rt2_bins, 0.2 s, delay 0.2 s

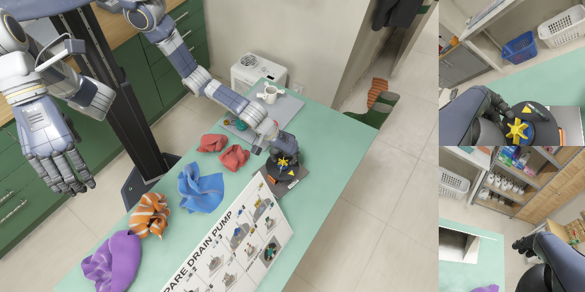R 544 -60 527, 0 0 -100, 100 0 0, 96, tips 15 -12 123, 21 106 124, 4 106 125, -13 107 122, -28 104 102. L 530 459 100, 0 1 -100, -65 -76 -1, 26, tips 15 -19 124, 15 -76 125, 6 -43 74, -10 -41 65, -22 -39 59. Base. Camera 929 82 966, -54 20 -82, 44 90 -7

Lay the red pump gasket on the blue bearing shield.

0 128 128 128 128 128 128 0 128 128 128 128 128 128 128 128 128 128 128 128 128 128 128 125 129 152 128 128 128 126 128 132 128 128 125 128 128 128 128 128 128 128 128 128 128 128 128 128
